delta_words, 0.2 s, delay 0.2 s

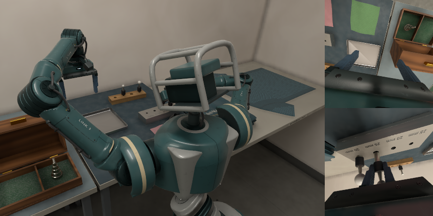R 33 633 1149, -38 71 59, -84 0 -54, 24. L -295 445 845, 0 100 0, -84 0 -54, 110. Base. Camera 718, 2 51 86, 100 -5 0

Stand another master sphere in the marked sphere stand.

R down 6 away 1 tipaway 0 close 24 L right 0 B500500500
